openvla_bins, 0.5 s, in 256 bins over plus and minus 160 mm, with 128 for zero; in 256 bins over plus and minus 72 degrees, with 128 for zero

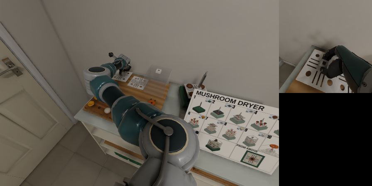R -152 -177 913, -38 54 75, 36 -66 66, 23, tips 15 28 124, 23 66 125, 7 66 125, -10 41 57, -22 41 52. Base. Head -68 45. Camera 614, 0 -70 -71

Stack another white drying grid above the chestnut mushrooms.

138 125 119 128 128 128 22 128 128 128 128 128 128 128 128 128 127 129 127 128 128 128 128 128 128 128 128
